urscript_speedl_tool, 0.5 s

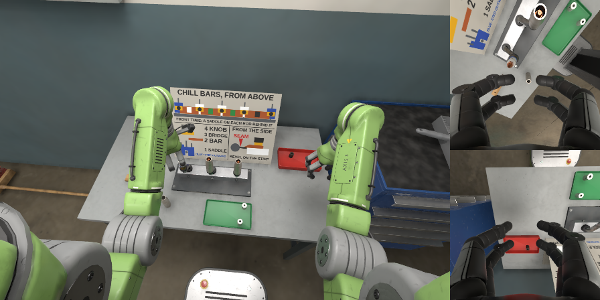R 324 620 339, 0 100 0, -100 0 8, 40, tips 18 -28 147, 18 28 147, -18 28 146, -18 -28 146. L -174 604 379, 0 100 -1, 43 -1 -90, 30, tips 18 23 131, 18 -23 130, -18 -23 130, -18 23 130. Base. Head 5 55. Camera 1642, 0 82 57, 100 0 0

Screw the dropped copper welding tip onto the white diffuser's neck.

speedl(in_tool([0.005, 0.000, -0.002, 0.00, 0.00, 0.00]), a=5) # right
rq_move(174) # right
set_thumb([0.000, 0.000, 0.000]) # right
set_index([0.000, 0.000, 0.000]) # right
set_middle([0.000, 0.000, 0.000]) # right
set_ring([0.000, 0.000, 0.000]) # right
speedl(in_tool([-0.002, 0.004, -0.002, 0.00, 0.00, 0.00]), a=5) # left
rq_move(193) # left
set_thumb([0.000, 0.000, 0.000]) # left
set_index([0.000, 0.000, 0.000]) # left
set_middle([0.000, 0.000, 0.000]) # left
set_ring([0.000, 0.000, 0.000]) # left
set_base([0.075, 0.023, -0.005])
set_head([0.00, 0.00])
